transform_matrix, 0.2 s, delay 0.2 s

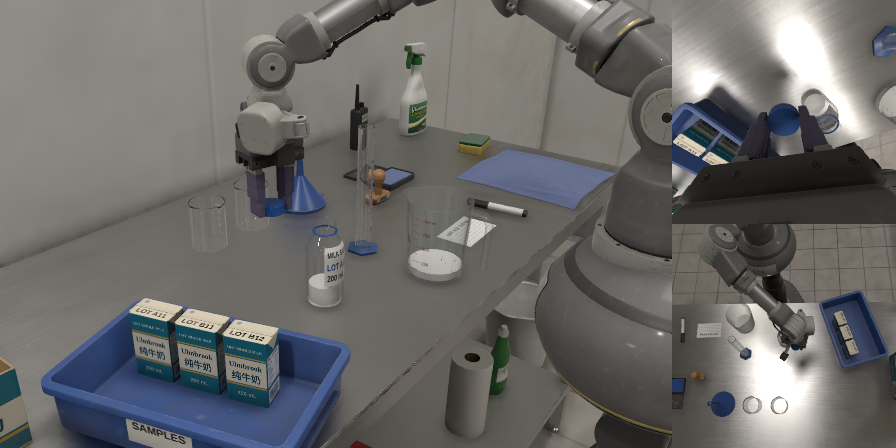R 564 172 179, 1 0 -100, -24 -97 0, 41. Camera -103 870 594, 55 -72 -42, -79 -61 1
matrix: 0.970 -0.242 0.006 0.564 -0.242 -0.970 0.002 0.172 0.005 -0.004 -1.000 0.179; gripper: 0.041

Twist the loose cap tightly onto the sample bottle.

matrix: 0.970 -0.242 -0.001 0.522 -0.242 -0.970 0.000 0.134 -0.001 0.000 -1.000 0.192; gripper: 0.031
